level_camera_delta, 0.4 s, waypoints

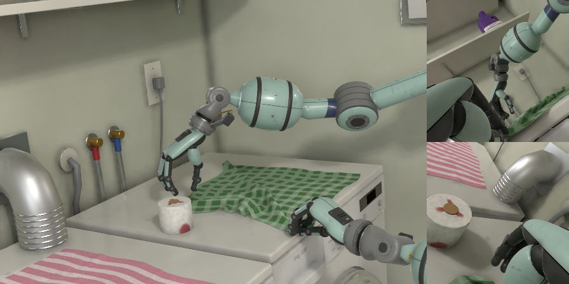R -113 449 1423, -1 100 1, -97 0 -26, 30, tips 15 24 124, 21 69 126, 4 69 125, -12 70 122. L 130 489 1211, -56 54 63, 35 84 -41, 0, tips 14 -41 125, 21 -49 125, 5 -49 126, -12 -47 122. Camera 501, -2 24 97, 99 10 0

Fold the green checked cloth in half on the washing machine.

R499502498500493500501t500501500i499500500m500500500r500500500 L500500500t506463479i497523488m500511494r500500500
